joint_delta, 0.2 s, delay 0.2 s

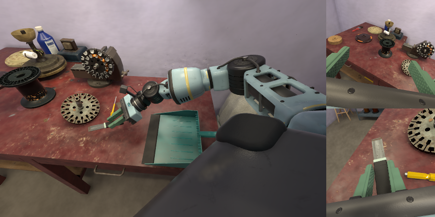R joints 103 47 -99 90 -34 25 -80, 587 -117 69, 28 84 -47, 95 -30 4, 26. L joints 7 91 66 127 -95 56 24, 475 362 505, 93 -28 -26, -31 -94 -11, 110. Torso joints 380. Camera 185 -51 522, 53 -44 -73, -64 -77 0

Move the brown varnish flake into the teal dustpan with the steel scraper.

R718418205606558172684499 L501501501499502501499500 T499
